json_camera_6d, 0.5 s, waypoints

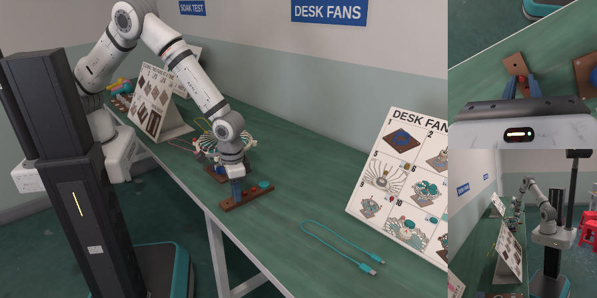R 37 136 973, 11 88 47, -20 -44 88, 25. Base. Camera 603, -11 -88 -46
{"arm": {"position": [0.037, 0.136, 0.973], "rotation": [-0.974, 0.186, -0.125, -0.197, -0.440, 0.876], "gripper": 0.025}, "base": [0.000, 0.000, 0.000]}

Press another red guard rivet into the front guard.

{"arm": {"position": [0.036, 0.129, 0.970], "rotation": [-0.972, 0.192, -0.137, -0.210, -0.438, 0.874], "gripper": 0.000}, "base": [0.000, 0.000, 0.000]}
